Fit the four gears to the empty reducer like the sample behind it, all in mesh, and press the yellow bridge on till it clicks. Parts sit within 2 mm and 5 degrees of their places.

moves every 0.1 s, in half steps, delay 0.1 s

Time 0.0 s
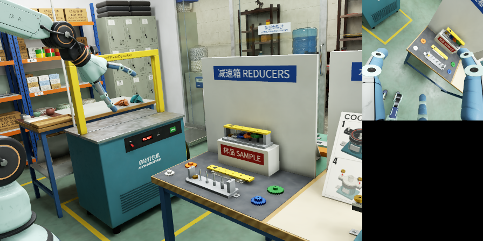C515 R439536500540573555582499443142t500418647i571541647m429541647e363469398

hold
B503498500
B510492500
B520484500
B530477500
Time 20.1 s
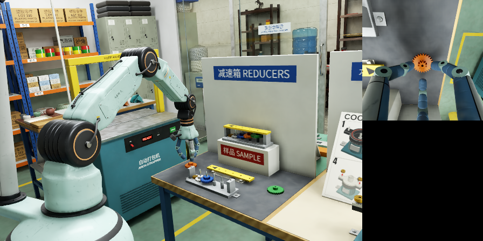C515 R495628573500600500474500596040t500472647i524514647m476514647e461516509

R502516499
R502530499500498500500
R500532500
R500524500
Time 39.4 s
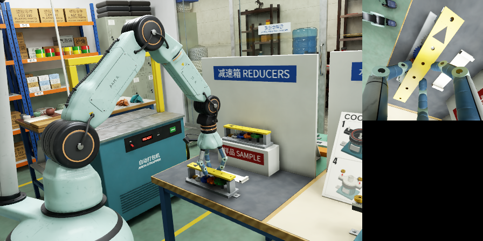C515 R516622520500600500572500569040t500468647i523513646m477513646e470495483

R500506500
hold
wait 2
R500502500t500514495i495492497m506492496
R500504500t500515495i493491496m508490496
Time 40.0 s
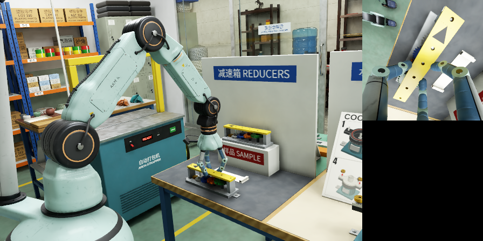C515 R516623520500600500572500569041t500468647i523513646m477513646e471496484

R500506500i493490496
R500508500t500514495m506490496
R500510500
R500510500
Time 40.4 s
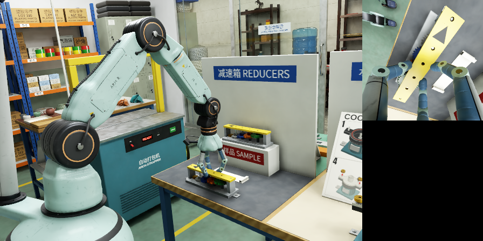C515 R516624520500600500572500569039t500468647i522513645m479513646e471496484

R500510500
hold
Rt500514496i495490497m504490497
hold
Rt500511497i496494498m504494498
R500508500t500504499i499498499m501498499
R500506500t500499500i501501500m499500500
R500504500t500497500i503501500m497501500
R500498500t500495500i504502500m496502500
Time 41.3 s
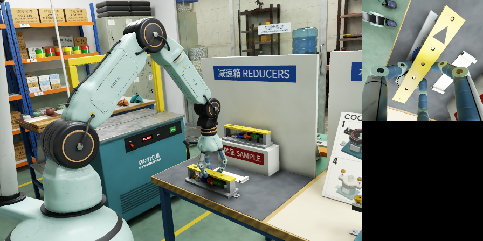C515 R516624520500600500572500569040t500467646i522514645m478514645e471496484

R500484500t500491500i512506501m488506501
R499466498t500494500i511506501m488506501
R499446498502500499500t500498500i508504501m492504501
R496432497504500495500t500501500
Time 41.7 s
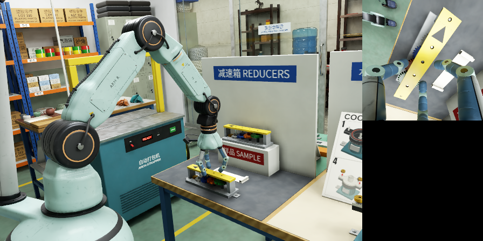C515 R516621520500600500572500569060t500459646i531518646m469518646e470494483

R494426497511500487500
R491428491517500480500
R490428489520500478500
R490428489522500477500
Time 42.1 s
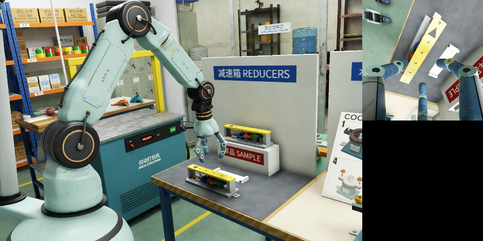C515 R515606520509599508572488568064t500460646i534520646m466520646e460483475

R488428490523500475500
R488432490521500476500
R490438489519500479500
R493448490516500483500
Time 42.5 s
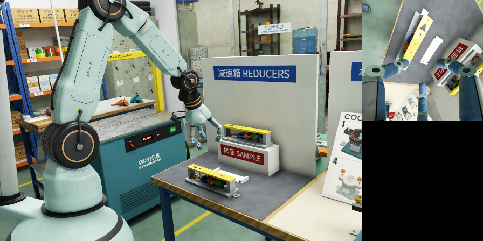C515 R513590518526593525567464565064t500460646i534520646m466520646e446473463

R497470495511500490500
R499490498503500496500
hold
R501502502
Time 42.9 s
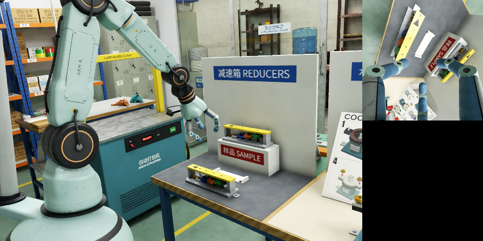C515 R512583517534589532564454561064t500460646i534520646m466520646e439470457

hold
hold
hold
hold
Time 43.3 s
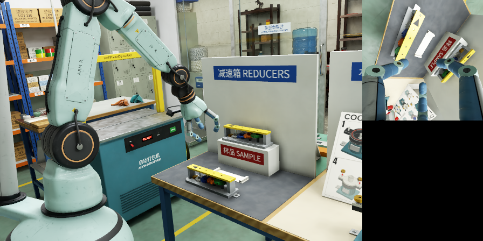C515 R512583517534589531564454561064t500460646i534520646m466520646e439470458

hold
hold
hold
hold
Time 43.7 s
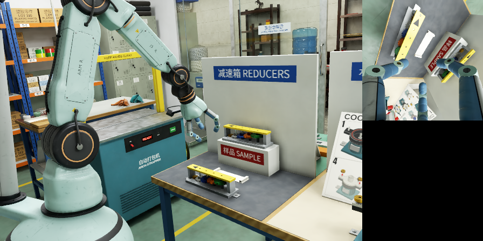C515 R512583517534589531564454561064t500460646i534520646m466520646e439470458

hold
hold
hold
hold
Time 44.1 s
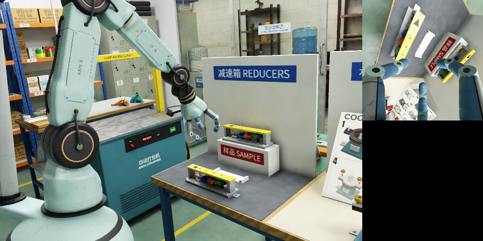C515 R512583517534589531564454561064t500460646i534520646m466520646e439470458

done
